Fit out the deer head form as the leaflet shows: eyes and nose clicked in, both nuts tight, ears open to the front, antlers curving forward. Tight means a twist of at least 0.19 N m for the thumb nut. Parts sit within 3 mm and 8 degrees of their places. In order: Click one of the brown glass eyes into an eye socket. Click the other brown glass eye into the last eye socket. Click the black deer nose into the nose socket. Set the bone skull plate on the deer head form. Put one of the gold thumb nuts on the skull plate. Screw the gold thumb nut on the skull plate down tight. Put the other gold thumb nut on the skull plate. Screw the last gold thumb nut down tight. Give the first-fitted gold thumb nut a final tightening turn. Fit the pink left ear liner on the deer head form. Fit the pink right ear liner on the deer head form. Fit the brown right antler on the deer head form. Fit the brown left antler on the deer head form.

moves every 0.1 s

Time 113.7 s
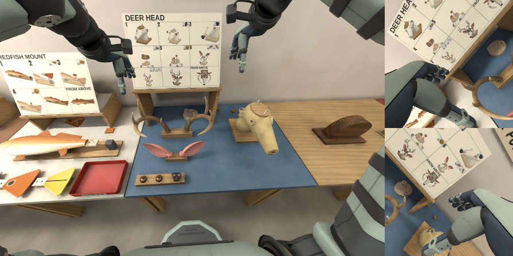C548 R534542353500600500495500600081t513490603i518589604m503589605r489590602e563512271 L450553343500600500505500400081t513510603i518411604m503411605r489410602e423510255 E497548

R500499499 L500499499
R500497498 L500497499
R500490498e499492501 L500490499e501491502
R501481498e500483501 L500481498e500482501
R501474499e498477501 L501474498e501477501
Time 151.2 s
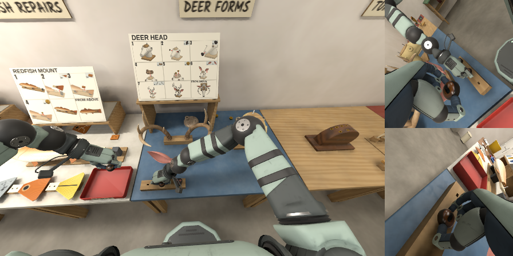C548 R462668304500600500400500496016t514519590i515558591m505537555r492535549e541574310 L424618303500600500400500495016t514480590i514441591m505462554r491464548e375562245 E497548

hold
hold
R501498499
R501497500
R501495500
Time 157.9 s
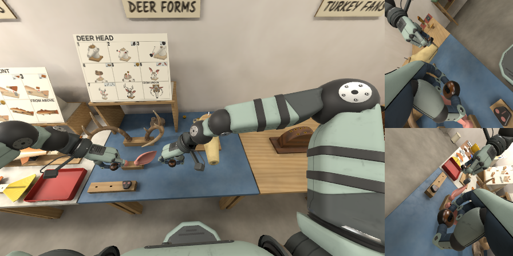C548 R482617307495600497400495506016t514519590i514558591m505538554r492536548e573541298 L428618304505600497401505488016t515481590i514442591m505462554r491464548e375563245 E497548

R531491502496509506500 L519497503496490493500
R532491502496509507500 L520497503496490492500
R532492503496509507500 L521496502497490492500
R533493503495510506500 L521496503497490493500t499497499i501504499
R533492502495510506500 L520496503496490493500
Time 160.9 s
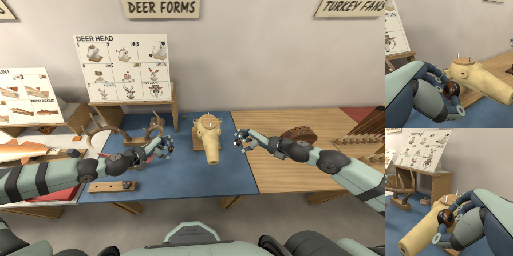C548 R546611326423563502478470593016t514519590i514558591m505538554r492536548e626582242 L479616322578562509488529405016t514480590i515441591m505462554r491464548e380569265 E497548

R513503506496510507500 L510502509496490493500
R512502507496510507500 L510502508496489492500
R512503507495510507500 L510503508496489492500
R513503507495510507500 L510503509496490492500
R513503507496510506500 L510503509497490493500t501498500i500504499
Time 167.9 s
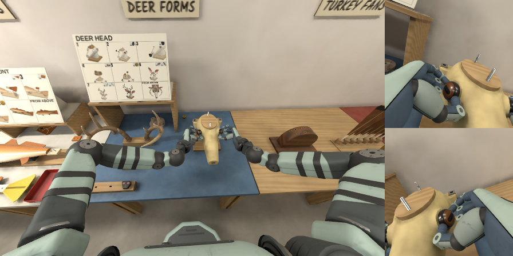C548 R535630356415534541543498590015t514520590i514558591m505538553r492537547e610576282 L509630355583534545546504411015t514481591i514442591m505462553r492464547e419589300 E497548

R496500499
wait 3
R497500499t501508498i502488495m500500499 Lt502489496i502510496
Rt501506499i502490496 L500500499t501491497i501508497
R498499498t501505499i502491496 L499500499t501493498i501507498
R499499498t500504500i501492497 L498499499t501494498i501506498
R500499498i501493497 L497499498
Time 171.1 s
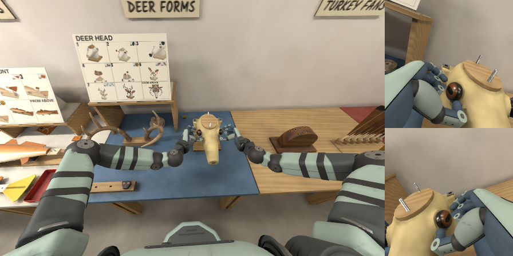C548 R537629355415534540542498591027t513512591i513566592m505537561r492534554e612576280 L508629354583534545546504411027t513488590i513433592m505463562r492466555e417588299 E497548

Rm500500501r500500501
L496498497
R501499498 L492497495
R502498497 L487494492
R503497497 L482491489e482496492
R504497497 L477489486501502501500
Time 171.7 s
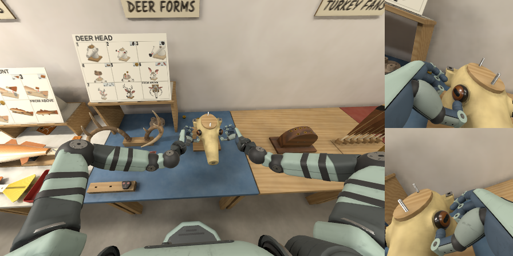C548 R538629355415534540542498591027t513512591i513566592m505537562r492534555e613575279 L503627352583534545546504411027t513488590i513433592m505463562r492466555e413586297 E497548

R505497496 L476489483502504503500
R506497496 L478490482503507504500
R506496496 L482491481504510505500
R506496496 L484491481505512507500
R506497496 L485491481506512507500
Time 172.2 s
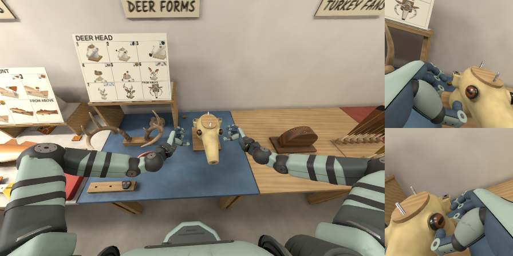C548 R541627354415534540542498591027t513512591i513566592m505537562r492534555e615575275 L494622344585538537535511407027t513488590i513433592m505463562r492466555e400580290 E497548

R505497496 L485492481506512507500
R505496496 L485492480506512507500
R506496495 L485492479505512507500
R506496495 L485492479505512507500
R507496496 L485492480506512508500
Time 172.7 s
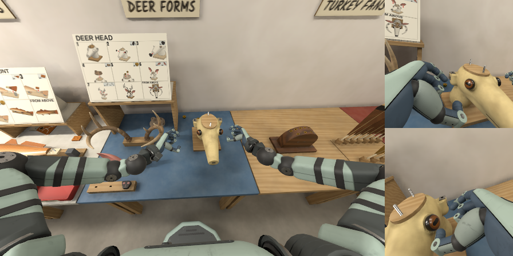C548 R544626352415534540542498591027t513512591i513566592m505537562r492534555e618575271 L486618333586547522510525404027t513488590i513433592m505463562r492466555e389573279 E497548

R507497496 L485493480506512508500
R506497495 L486493481505512507500
R505497495 L486492481505513507500
R506496496 L487491481505513508500
R506497496 L487492481505512508500
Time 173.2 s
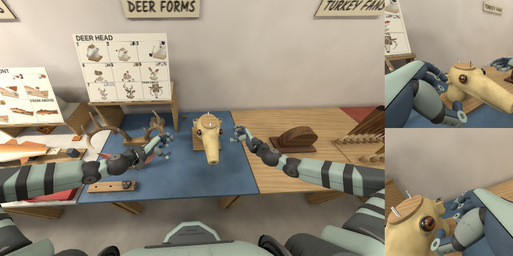C548 R548624350415534540542498591027t513512591i513566592m505537562r492534555e620575267 L478615323582557508485535407027t513488590i513433592m505463562r492466555e380568265 E497548

R506497495 L487494483506512507500
R505497494 L486497485506512507500
R505497494 L485500489505512507500
R505497494 L485503493505512508500
R505497495 L485504495505512508500
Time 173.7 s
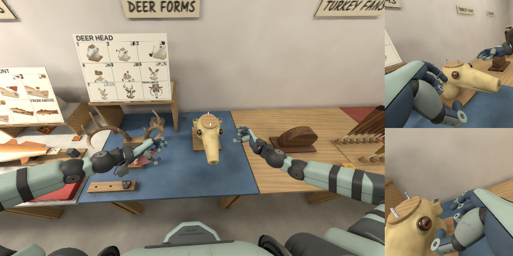C548 R551623348415534541542498591027t513512591i513566592m505537562r492534555e622575262 L471614316574567498461540417027t513488590i513433592m505463562r492466555e376568254 E497548

R505497494 L486504494506512508500
R506497494 L486504493506512507500
R506496494 L486504493505512507500
R505496494 L486504493505512507500
R504497494 L486504494506512508500
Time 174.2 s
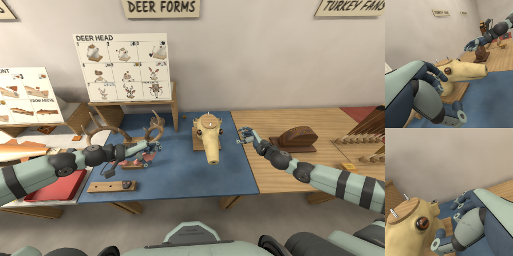C548 R553622346415534540542498591027t513512591i513566592m505537562r492534555e624577256 L463617313563577490440541432027t513488590i513433592m505463562r492466555e375567251 E497548

R505497494 L486504494506512508500
R505497494 L487504494505512508500e500497501
R505497493 L487504494505512507500
R505498493 L486505494505512507500
R505498493 L485505494506512508500
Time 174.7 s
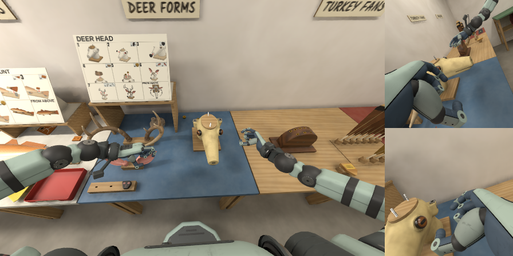C548 R556621343415534540542498591027t513512591i513566592m505537562r492534555e625580249 L456620311550585486421538451027t513488590i513433592m505463562r492466555e375566251 E497548

R504497493 L486504493506512508500
R504497493 L486504492505512508500
R504497493 L487505492505512508500
R505496494 L487505493505512507500
R505496494 L487504493506512507500
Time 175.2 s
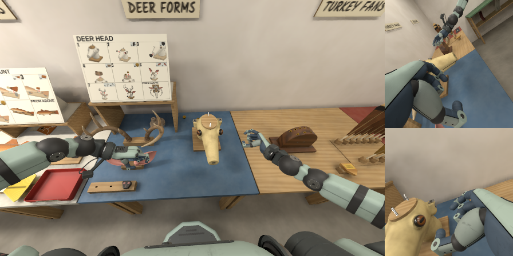C548 R558620340415534540542498591027t513512591i513566592m505537562r492534555e626583243 L449623308536592486409531471027t513488590i513433592m505463562r492466555e376561252 E497548

R505496493 L486504493506512508500
R505497493 L486504493506512508500
R505496493 L484507493505512508500
R505497493 L481509494505512508500
R505497494 L477514495505512508500
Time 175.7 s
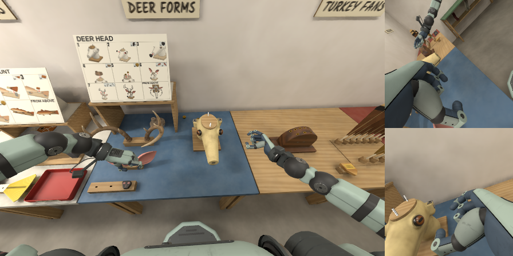C548 R561618337415534540542498591027t513512591i513566592m505537562r492534555e626586236 L439627305519598490402519496027t513488590i513433592m505463562r492466555e378555254 E497548

R504497494 L474518496505512507500
R504497494 L471520497505512507500
R505497494 L470520497506512507500
R505497493 L472521497505511507500
R505496493 L475523497505509507500
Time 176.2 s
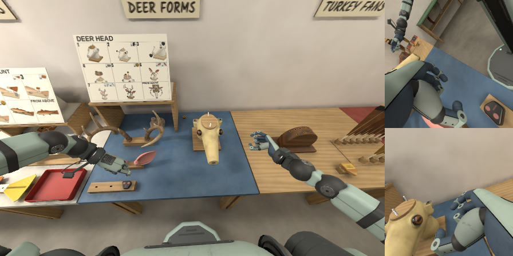C548 R563617334415534540542498591027t513512591i513566592m505537562r492534555e625589230 L425637304505600497402506518027t513488590i513433592m505463562r492466555e382551258 E497548

R505497493 L481525498504507505500
R504497494 L490526498502504503500
R503498496 L496524499
R502498497 L499519500
L500511500
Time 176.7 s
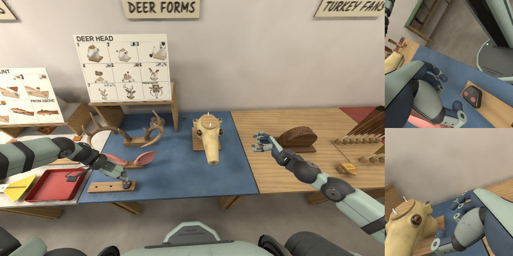C548 R565616332415534540542498591027t513512591i513566592m505537562r492534555e624590226 L419649303500600500403500525027t513488590i513433592m505463562r492466555e383554264 E497548

hold
L500500499
hold
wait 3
R501499499
L501499500
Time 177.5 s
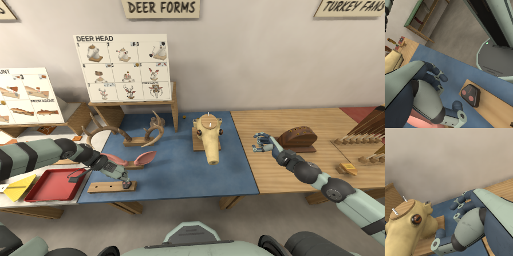C548 R565616332415534540542498591027t513512591i513566592m505537562r492534555e624591226 L419651304500600500403500525027t513488590i513433592m505463562r492466555e383554265 E497548

hold
L500500499
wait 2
Lt500501503i500498504m500500504
Lt502506509i501490510m499496519
Lt500514513i502483512m499476537
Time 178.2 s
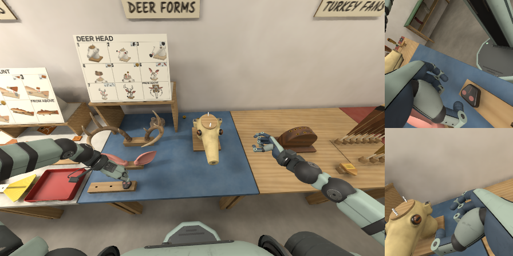C548 R566616332415534540542498591027t513512591i513566592m505537562r492534555e624591226 L419651304500600500403500525031t514490594i513429597m505463568r492466555e383554265 E497548

Lt500519510i504482508m500457537
Lt500516504i505491503m501456523
Lt500508500i505498501m501467507
Lt499504499i503499500m501483500
hold
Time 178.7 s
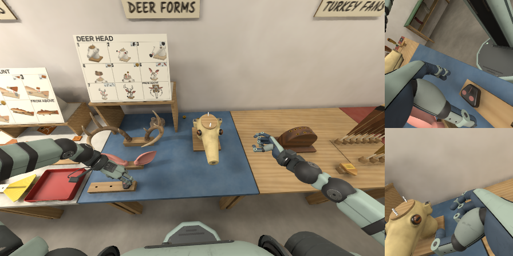C548 R565616332415534540542498591027t513512591i513566592m505537562r492534555e624591226 L419651304500600500403500525081t514509603i519413605m505413605r492466555e383554265 E497548

Lt499501500
hold
Lt500493501i500502500m500503500
L500502499t500490501i500505501m500506500
L500505499500501500500t500489501i500508501m500509501
L499508500t500490500i500510500m500510500
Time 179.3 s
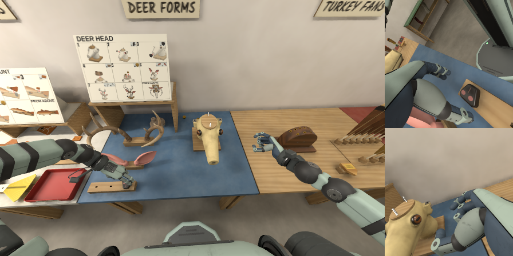C548 R565616332415534540542498591027t513512591i513566592m505537562r492534555e624591226 L419652304500600500403500525073t513502604i520416605m505416605r492466555e384555266 E497548

L499510500t500495500i500511500m500511500
L500512500t500495500i500504500m500505500
L500513499i500504500m500505500
L500514499t500494500i500502500m500501500
L500514499t500493500i500503500m500502500r500500498e499511504
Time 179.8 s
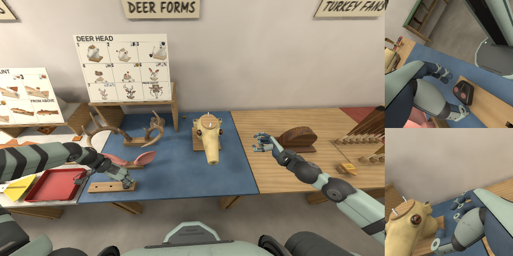C548 R565616332415534540542498591027t513512591i513566592m505537562r492534555e624591226 L419659304500600499403500526055t513494604i519426605m505426605r492466555e384558269 E497548

L500513499t500499500i500501500r500501500
L500511499t500503500m500501500r500500501
L500508500r500500501
L500506500
L500503499
